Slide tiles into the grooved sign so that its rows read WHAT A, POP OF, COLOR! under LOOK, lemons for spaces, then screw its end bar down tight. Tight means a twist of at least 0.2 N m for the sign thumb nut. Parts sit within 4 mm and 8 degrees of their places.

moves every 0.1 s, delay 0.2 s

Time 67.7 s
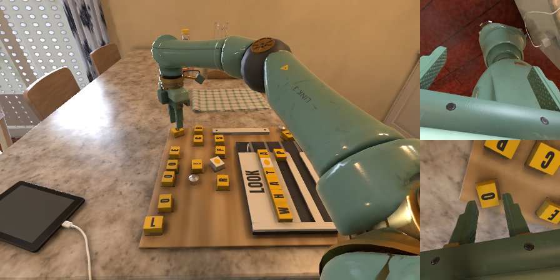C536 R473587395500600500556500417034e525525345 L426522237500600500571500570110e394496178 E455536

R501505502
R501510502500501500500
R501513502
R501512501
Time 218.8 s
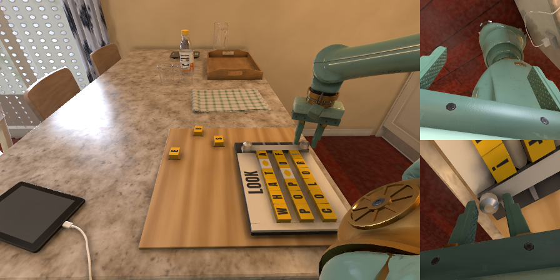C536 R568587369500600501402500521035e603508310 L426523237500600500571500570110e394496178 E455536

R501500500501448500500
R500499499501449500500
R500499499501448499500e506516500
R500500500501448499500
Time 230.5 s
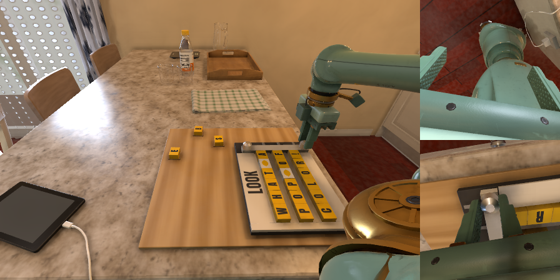C536 R568587369500600501500501400024e609523310 L426523237500600500571500570110e394496178 E455536

R499500500500552501500
R499500500500552501500e495487500
R499500500499552500500
R499500500499552500500
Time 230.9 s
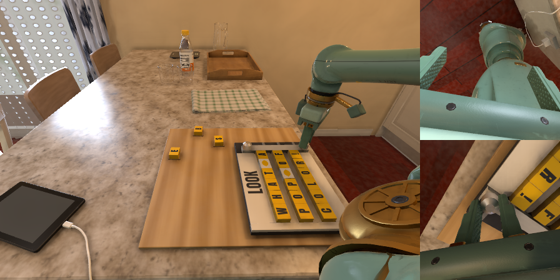C536 R568587369500600501422501437024e607516309 L426523237500600500571500570110e394496178 E455536

R499500500499552501500e493486501
R499500500500552501500
R499500500500552500500
R499500500499553500500e489483501
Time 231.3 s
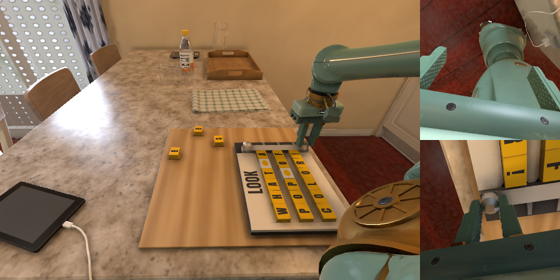C536 R568587369500600500401500511024e603509310 L426523237500600500571500570110e394496178 E455536

R500500500499552501500
R500500500500551501500
R500500500500548500500
R500500500499540500500
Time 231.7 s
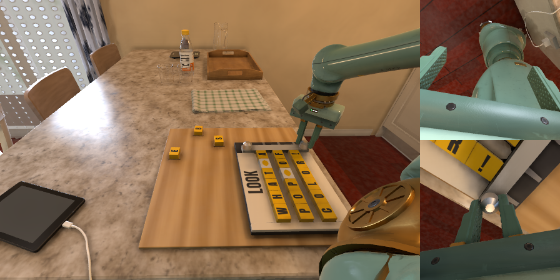C536 R568587369500600500439499579024e598500310 L426523237500600500571500570110e394496178 E455536

R499500500499531500500
R500500500500519500500
R500500500500509500500
R500500500500504500500
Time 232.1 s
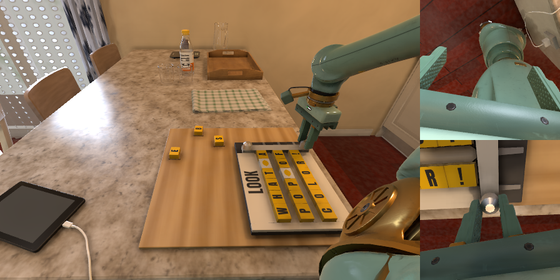C536 R568587369500600500490500599024e592495311 L426523237500600500571500570110e394496178 E455536

hold
hold
R500500500500499500515
R500500500500499500511
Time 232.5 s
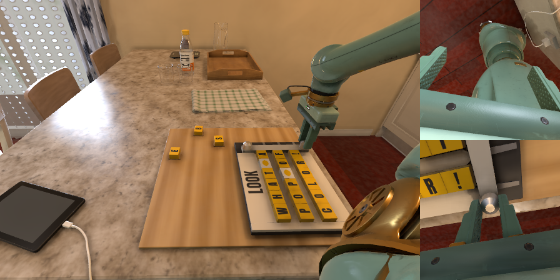C536 R568587369500600500495500600024e592494311 L426523237500600500571500570110e394496178 E455536

R500499500500497500500
R500499499500494500500
R500500499500486500500
R500500499500477500500e512512498
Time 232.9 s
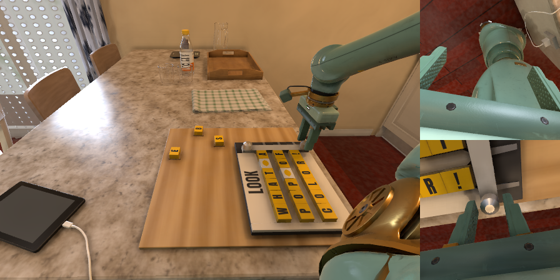C536 R568587369500600500493500600035e592495311 L426523237500600500571500570110e394496178 E455536

R501499500501466500500
R501499500501456500500
R500500500501451500500
R500500500500450500500
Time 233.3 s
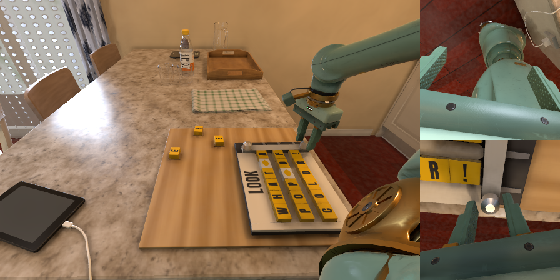C536 R568587369500600501452499588035e598501310 L426523237500600500571500570110e394496178 E455536

R500500500500450499500
R500500500501449500500
R500500499501450500500
R501499499501449500500e509518500
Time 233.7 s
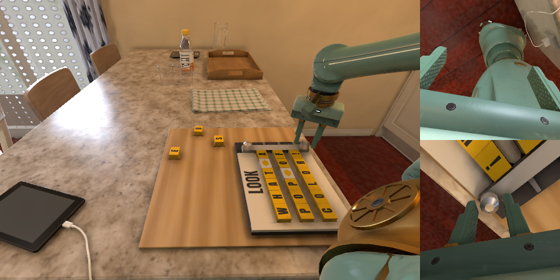C536 R568587369500600500404500530035e603509309 L426523237500600500571500570110e394496178 E455536

R500499500500448499500
R500500500501449499500
R501500500501450500500
R500499500500450500500e505516501
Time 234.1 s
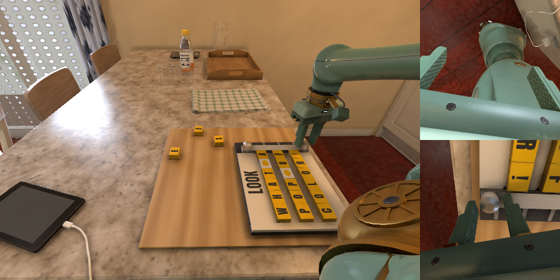C536 R568587369500600501412500453035e607516309 L426523237500600500571500570110e394496178 E455536

R500500499500449499500
R500500500501449499500
R500499500501449500500
R501499499500449500500e503513501
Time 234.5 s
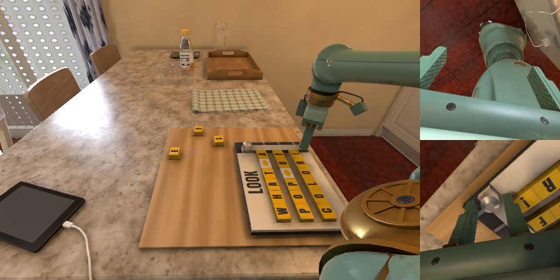C536 R568587369500600500460500408035e608521309 L426523237500600500571500570110e394496178 E455536

R501500500501449500500
R500500500501449500500
R500500499501448500500
R500499499501449500500
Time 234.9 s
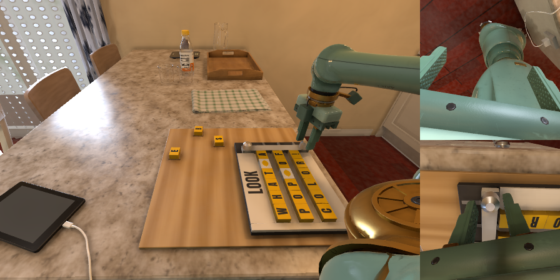C536 R568587369500600501545501411035e610527310 L426523237500600500571500570110e394496178 E455536

R500499500501451499500e500511503
R500500500500454499500
R500500500500461500500
R500500500500472500500
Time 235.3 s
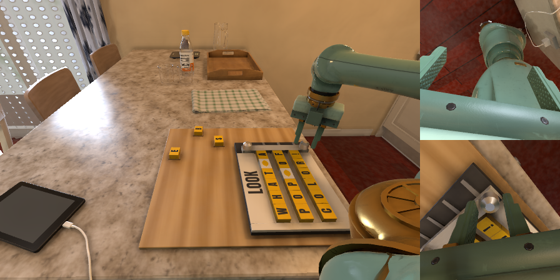C536 R568587369500600501594500467035e610531310 L426523237500600500571500570110e394496178 E455536

R500499499501483500500
R500499499501492500466
R501500500500497500500
hold
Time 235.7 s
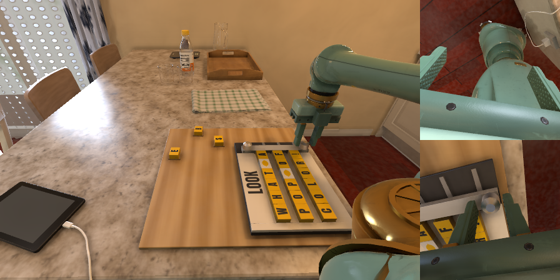C536 R568587369500600501600500502035e611532310 L426523237500600500571500570110e394496178 E455536

R500500500500500500500
hold
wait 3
R500500500500502500500
R500500500500505500500
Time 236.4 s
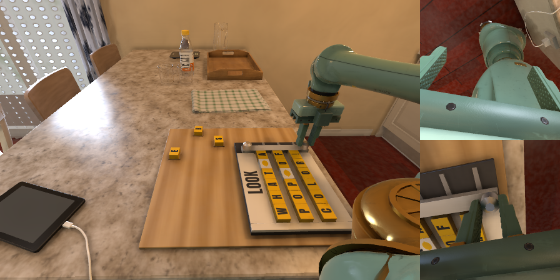C536 R568587369500600501600500505023e611532310 L426523237500600500571500570110e394496178 E455536

R500500500500514500500
R500500500500524500500e500499500
R500500500500535500500
R500500500499543501500
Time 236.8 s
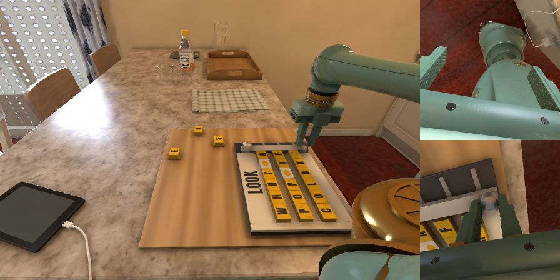C536 R568587369500600501599500490023e611531310 L426523237500600500571500570110e394496178 E455536

R500500500499548501500
R500500500499551500500e499492499
R500500500499551500500
R500500500499551500500
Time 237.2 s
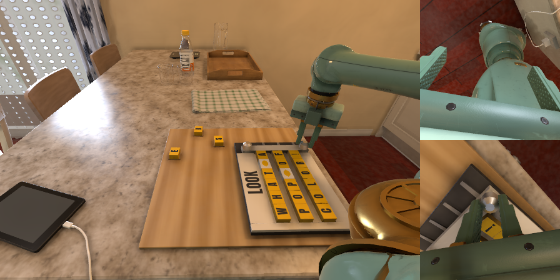C536 R568587369500600500572501430023e610527310 L426523237500600500571500570110e394497178 E455536

R500500500499552500500e498491500
R500500500499551500500
R500500500499551500500
R500500500499551500500e497489500
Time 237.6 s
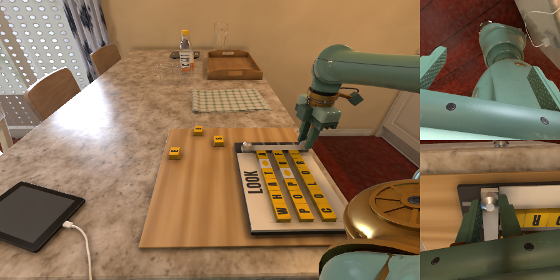C536 R568587369500600501501501400023e609523309 L426523237500600500571500570110e394496178 E455536

R500500500499551500500
R500500500499551501500
R500500500499551501500e495488500
R500500500499551500500
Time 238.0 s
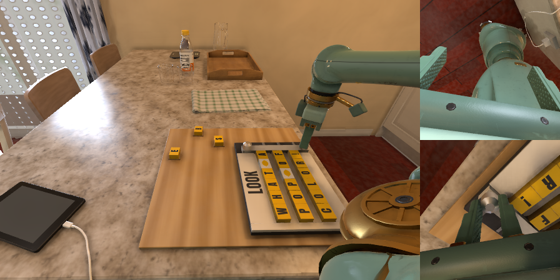C536 R568587369500600501438501421023e608519310 L426523237500600500571500570110e394496178 E455536

R500500500499552500500
R500500500499551501500e493485500
R500500499500551501500
R500500499500550500500
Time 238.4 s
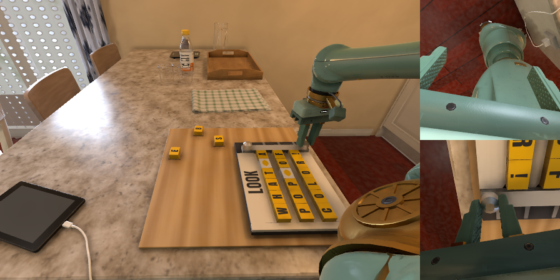C536 R568587369500600500401500489023e605512310 L426523237500600500571500570110e394496178 E455536

R499500500499537500500e493489502
R500500500500524500500
R500500500500519500500
R500500500500517500500
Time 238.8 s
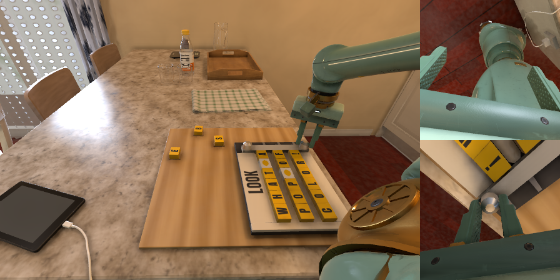C536 R568587369500600500418500557024e601505310 L426523237500600500571500570110e394496178 E455536

R500499500500517500500
R500499500500519500500
R500500500500531500500
R499500499500540501500e489487501
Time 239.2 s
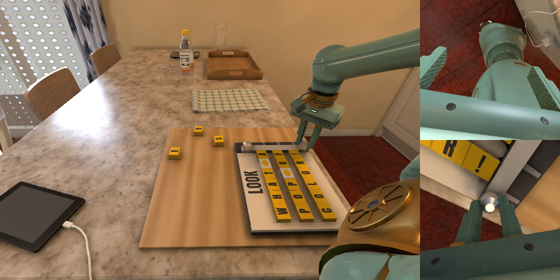C536 R568587369500600500435500576024e599502310 L426523237500600500571500570110e394496178 E455536

R499499499499531500500
R500499500499517500500
R501499500500510500500
R501499500501509500500
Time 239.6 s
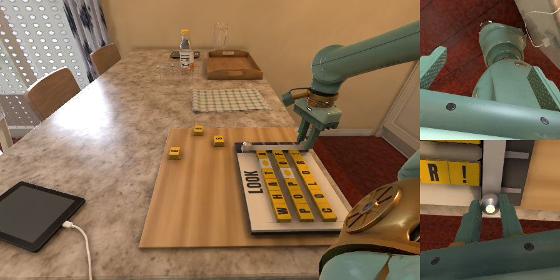C536 R568587369500600500474500596024e595498311 L426523237500600500571500570110e394496178 E455536

R501499500500509500500
R500500500500509500500
R500500500500507500500
R500500499500505500500
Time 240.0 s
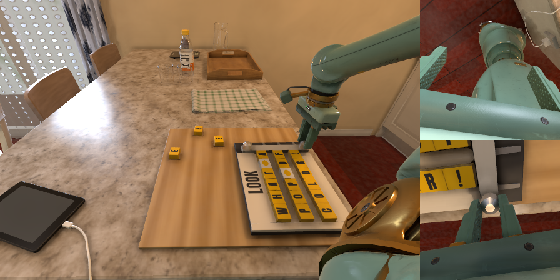C536 R568587369500600500488500599023e594496311 L426523237500600500571500570110e394496178 E455536

hold
hold
R500500499500501500500
hold
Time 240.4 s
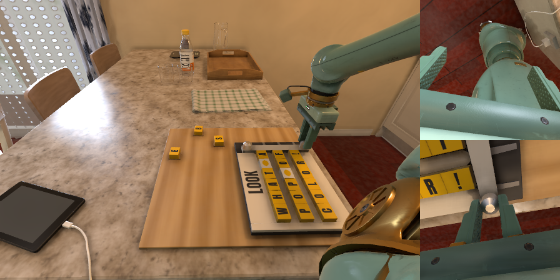C536 R568587369500600501495499600023e593495311 L426523237500600500571500570110e394496178 E455536

R500500500500501500515
R500500500500501500512
R500499500500500500500
R501499499500498500500
R501499499500495500500
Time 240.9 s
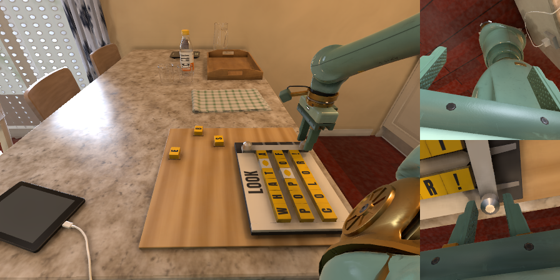C536 R568587369500600501496499600035e593495311 L426523237500600500571500570110e394496178 E455536

R500500500500487500500
R500500500500478500500
R500499500500467500500
R500499500501457500500
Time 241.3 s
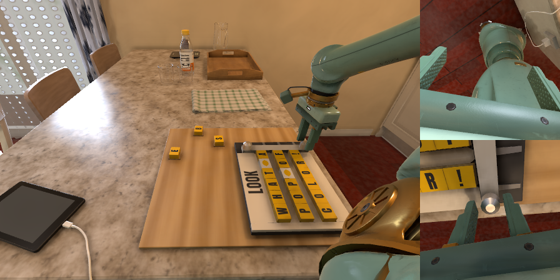C536 R568587369500600500476500597035e595497311 L426523237500600500571500570110e394496178 E455536

R501500500501451500500
R501500499500449500500e516522499
R500499500500449500500
R500499500501453500500
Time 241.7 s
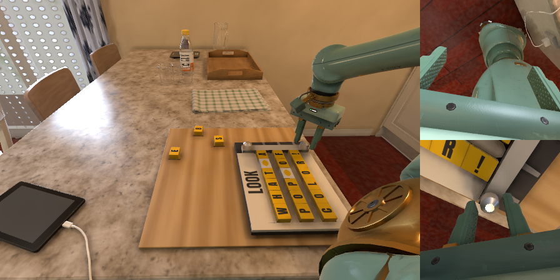C536 R568587369500600500418500558035e602506310 L426523237500600500571500570110e394496178 E455536

R500500499501463499500
R500500499500473499500
R500500500500483500500
R501500500500493500465
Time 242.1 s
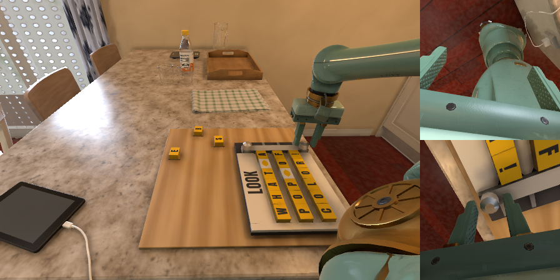C536 R568587369500600501400500508035e604510310 L426523237500600500571500570110e394496178 E455536

R500499500500498500500
R500499500500499500500
hold
hold
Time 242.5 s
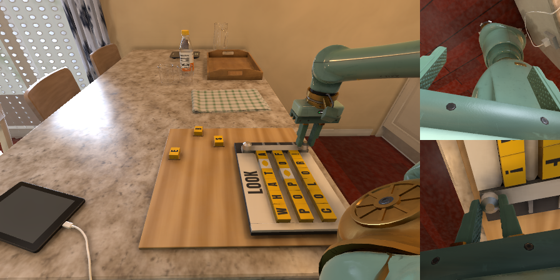C536 R568587369500600500400500496023e605512310 L426523237500600500571500570110e394496178 E455536

hold
hold
R500499500500502500500
R500499500500504500500
R500500500500500500500
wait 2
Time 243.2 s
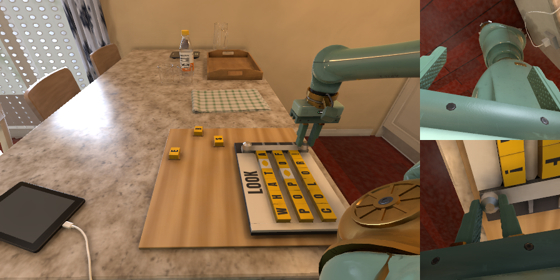C536 R568587369500600500400500498023e605512310 L426523237500600500571500570110e394496178 E455536

hold
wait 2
R500500499500503500500
R500500499500509500500
R500500499500522500500
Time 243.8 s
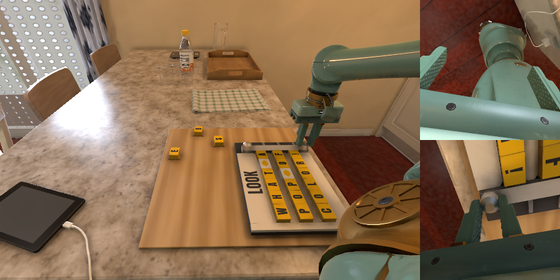C536 R568587369500600500400500498023e605512310 L426523237500600500571500570110e394496178 E455536

R500500500500535500500
R500500500499546500500
R500499500499550500500e490484501
R500499500500547500500
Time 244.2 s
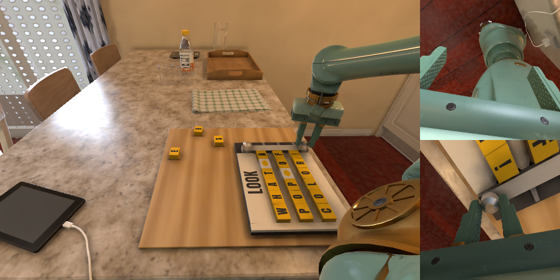C536 R568588369500600500411500545025e601506310 L426523237500600500571500570110e394496178 E455536

R500499500500541500500
R500499499500528500500
R500499500500514500500
R500499500500506500500
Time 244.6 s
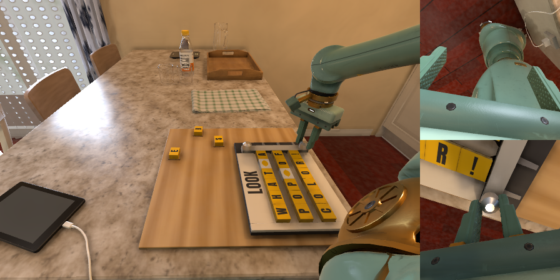C536 R568588369500600500447500585024e598501311 L426523237500600500571500570110e394496178 E455536

hold
hold
R500499500500501500515
R500499500500500500511
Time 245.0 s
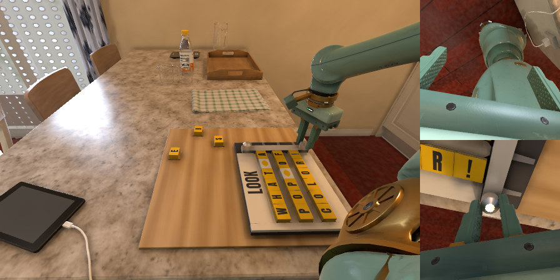C536 R568588369500600500454500589024e597500311 L426523237500600500571500570110e394496178 E455536

R500499500500500500500
R500500499
hold
hold
hold
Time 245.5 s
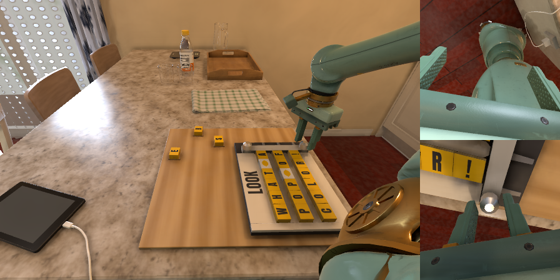C536 R568587369500600500454500589035e597500311 L426523237500600500571500570110e394496178 E455536

R500498500
R500494500
R501486499
R501476499501500500525
R500467498
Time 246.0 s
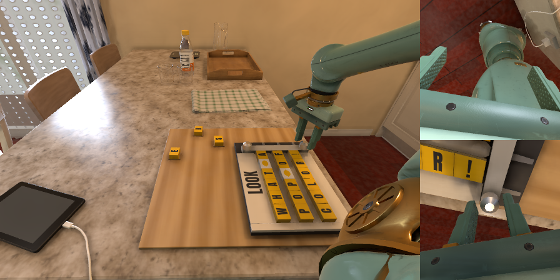C536 R568586369500600500455500589035e596499310 L426523237500600500571500570110e394496178 E455536

R499460495e502490485
R497457488e509498482
R496458482499500500500e513502480
R496464479e512503482
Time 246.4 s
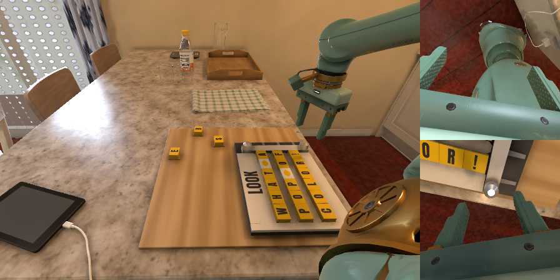C536 R568570367500600501455499589060e598494302 L426523237500600500571500570110e394497178 E455536

R496473480e510504486
R497483485e508504491
R498492492e505504497
R499497497
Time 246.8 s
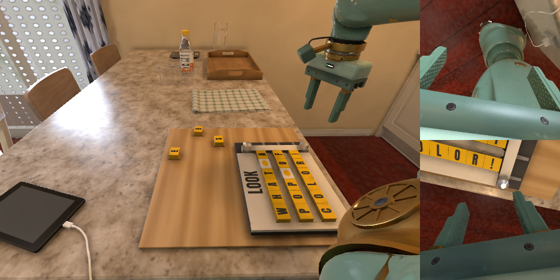C536 R566557360500600501455499589060e602495297 L426523237500600500571500570110e394496178 E455536

hold
hold
hold
hold
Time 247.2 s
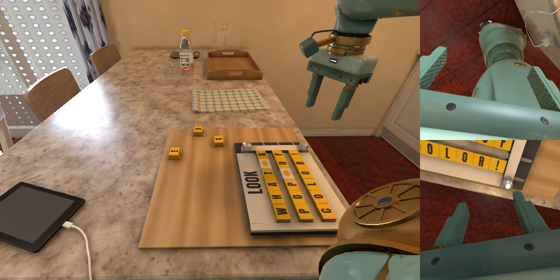C536 R565555358500600500455500589060e603496296 L426523237500600500571500570110e394497178 E455536

hold
hold
hold
hold
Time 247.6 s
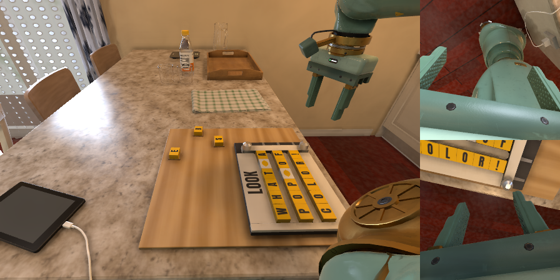C536 R565555358500600500455500589060e603496296 L426523237500600500571500570110e394497178 E455536

hold
hold
hold
hold
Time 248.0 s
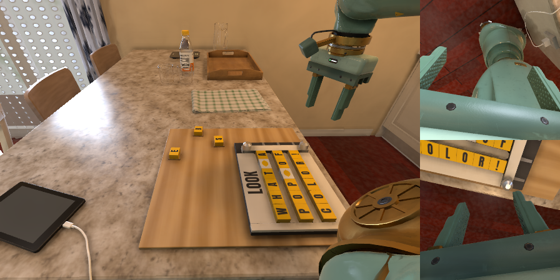C536 R565555358500600500455500589060e603496296 L426523237500600500571500570110e394497178 E455536

done
